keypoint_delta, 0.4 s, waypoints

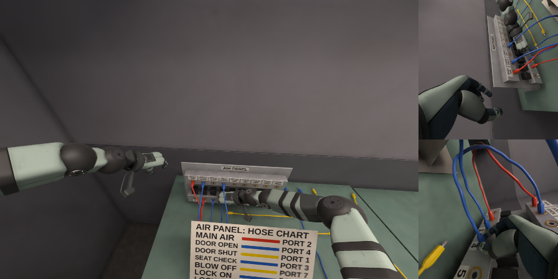R 70 699 417, -11 91 41, -98 -16 8, 2, tips 14 29 104, 15 49 105, 6 38 52, -8 36 47. L -199 408 378, -17 90 39, -82 9 -56, 17, tips 13 -19 105, 13 -60 105, 5 -37 62, -8 -34 55. Base. Camera 1595, 0 58 82, 100 0 0

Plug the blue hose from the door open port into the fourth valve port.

R501499498495499501504501501t497521491i502479490m500500500r500500500 L500500501496501497504500502t501501500i500500500m500500500r500500500 B500500500
